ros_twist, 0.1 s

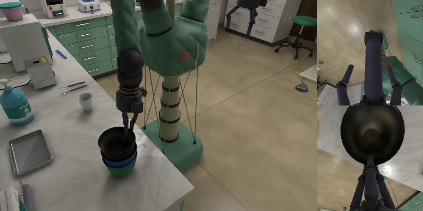R 509 -604 153, 9 -18 -98, -51 -86 11, 8. L 494 -40 388, 0 0 -100, 0 -100 0, 102. Camera 1013 -832 682, -64 46 -61, 58 81 0

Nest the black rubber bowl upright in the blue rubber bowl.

right_twist: {linear: {x: 0.003, y: 0.002, z: -0.029}, angular: {x: 0.00, y: 0.00, z: 0.00}}
right_gripper: {position: 0.000}
left_twist: {linear: {x: 0.000, y: 0.000, z: 0.000}, angular: {x: 0.00, y: 0.00, z: 0.00}}
left_gripper: {position: 0.102}
